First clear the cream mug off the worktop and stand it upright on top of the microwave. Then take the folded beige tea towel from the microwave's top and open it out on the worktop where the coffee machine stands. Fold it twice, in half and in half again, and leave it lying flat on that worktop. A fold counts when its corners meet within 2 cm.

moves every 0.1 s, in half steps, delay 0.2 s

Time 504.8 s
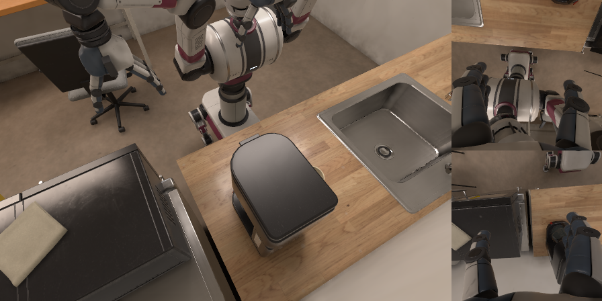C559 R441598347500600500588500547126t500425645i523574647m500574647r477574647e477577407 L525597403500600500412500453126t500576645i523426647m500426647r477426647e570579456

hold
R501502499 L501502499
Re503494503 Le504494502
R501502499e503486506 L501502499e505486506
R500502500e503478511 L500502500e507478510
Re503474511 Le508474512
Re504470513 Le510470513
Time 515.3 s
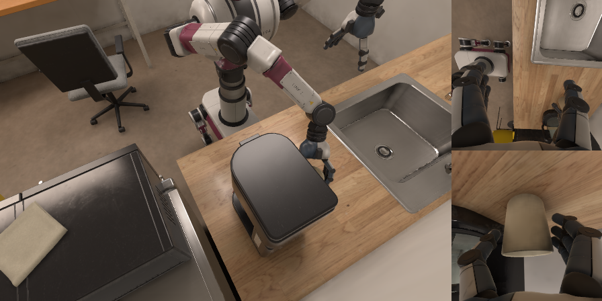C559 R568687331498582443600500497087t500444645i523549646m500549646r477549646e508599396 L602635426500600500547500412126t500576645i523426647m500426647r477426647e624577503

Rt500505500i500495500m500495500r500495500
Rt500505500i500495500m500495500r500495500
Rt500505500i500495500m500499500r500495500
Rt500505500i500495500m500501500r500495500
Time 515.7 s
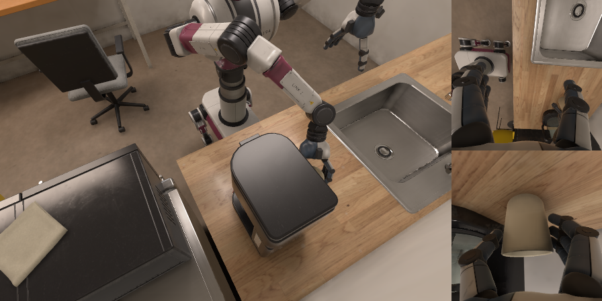C559 R568687331499582443600500497079t500448645i523543646m500545646r477543646e508599396 L602635426500600500547500412126t500576645i523426647m500426647r477426647e624577503

Rt500505500i500495500m500501500r500495500
Rt500500499i500495500r500500501
Rt500499500i500495500
Rt500506500i500498500m500497500r500497500
Rt500518499i500493499m500491500r500491499
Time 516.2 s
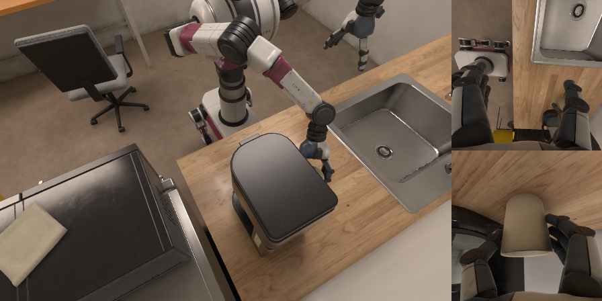C559 R568687331499582443600500497074t500452645i523537647m500544646r477540647e508599396 L602635426500600500547500412126t500576645i523426647m500426647r477426647e624577503

Rt500528496i500489498m500486499r500486498
Rt500529496i500486498m500486499r500485498
Rt500529495i500485498m500484499r500484498
hold
Rm500484498
R500500500
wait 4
R503500500
hold
hold
hold
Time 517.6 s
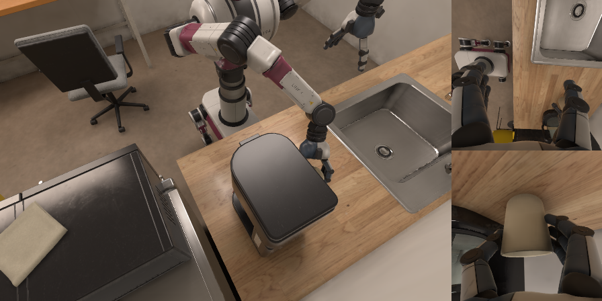C559 R568687331499582443600500497071t500454645i523537646m500542647r477539647e508599396 L602635426500600500547500412126t500576645i523426647m500426647r477426647e624577503

R498468516
R492434532
R482420548
R471426560500502500500e472424535
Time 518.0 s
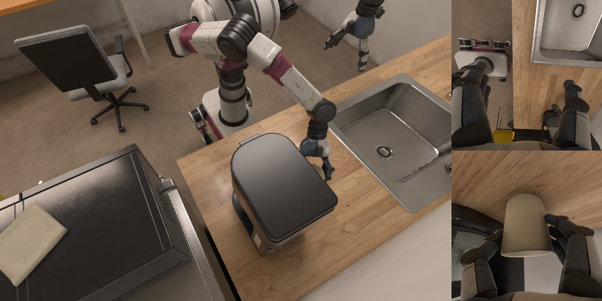C559 R568683333499582443600500497071t500454645i523537647m500542647r477539647e508597397 L603636426500600500547500412126t500576645i523426647m500426647r477426647e624577503

R458444572500504500500e465422541
R447458581500506500500e465424550
R442466588e467430556
R441468589501504501500e463436554
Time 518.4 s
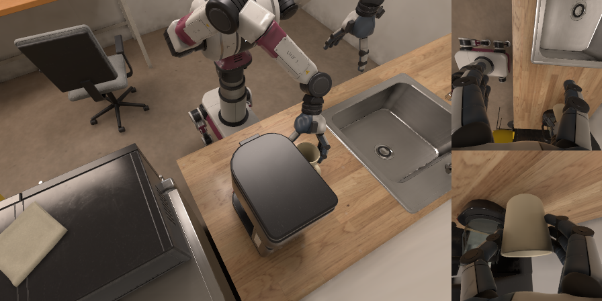C559 R562671345498582443600499496071t500454645i523537647m500542647r477539647e502580405 L603635426500600500547500412126t500576645i523426647m500426647r477426647e624577503

R438470589501506501500e452446537
R435470586501506501500e447450534
R431466579501506501500e444452537
R426462573501506501500e427458516
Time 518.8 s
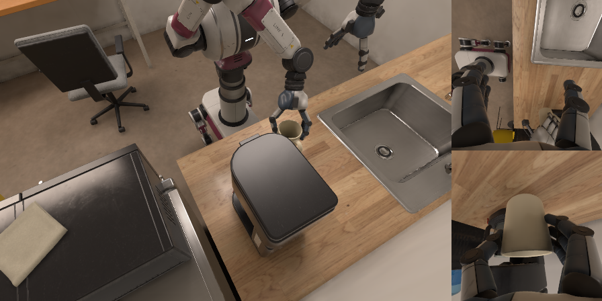C559 R548663366496582443600499493071t500454645i523537647m500542647r477539647e493566416 L603635426500600500547500412126t500576645i523426647m500426647r477426647e624577503

R416460560501506501500e406470482
R410458541501508501500e391484460
R405454521501508501500e381498447
R404452506501510501500e373512439
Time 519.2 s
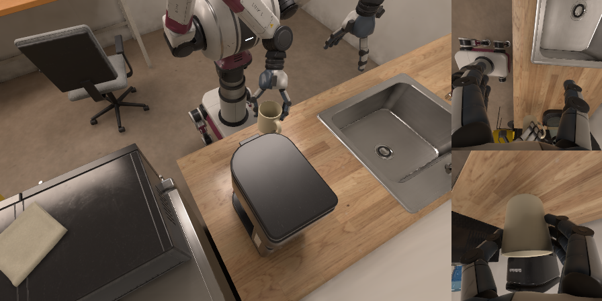C559 R532655380494582443599500489071t500454645i523537647m500542647r477539647e477557420 L603635426500600500547500412126t500576645i523426647m500426647r477426647e624577503

R403452487500510500500e370530436
R405454472499510501500e369548434
R406456459500508503500e373562439
R409456454500508503500e378574444
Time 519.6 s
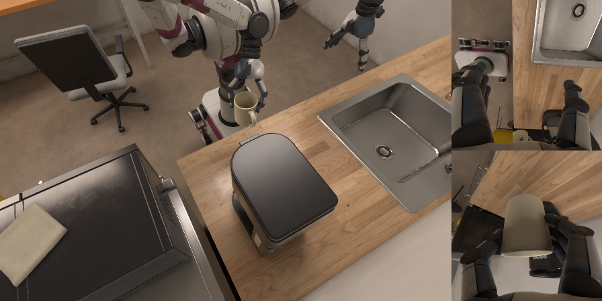C559 R511645380491582444599499483071t500454645i523537647m500542647r477539647e450559408 L602635426500600500547500412126t500576645i523426647m500426647r477426647e624577503

R409456451499508501500e387578456
R409458451499510501500e397566482
R409458451499510501500e406552506
R411456452500508503500e415548515
